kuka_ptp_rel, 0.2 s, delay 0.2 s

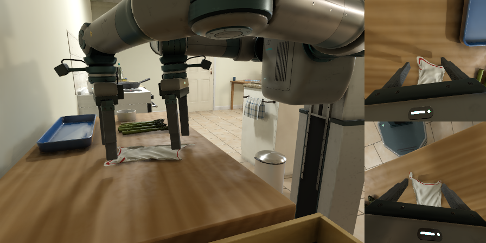R joints 94 -2 -96 93 -83 81 -67, 484 161 42, -7 4 -100, 31 95 2, 114. L joints 93 34 -97 88 92 -85 -107, 675 199 39, 1 0 -100, 32 -95 0, 105. Torso joints 677. Base. Camera 539 742 235, -10 -96 -24, -99 11 -2

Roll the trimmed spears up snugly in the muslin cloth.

R: PTP_REL {A1 0.16, A2 2.28, A3 0.47, A4 0.51, A5 0.94, A6 -0.50, A7 4.54}
L: PTP_REL {A1 1.20, A2 1.22, A3 -1.12, A4 1.59, A5 0.67, A6 0.18, A7 7.08}
L: GRIP(102.3)
SET_torso({t1 -3.0})
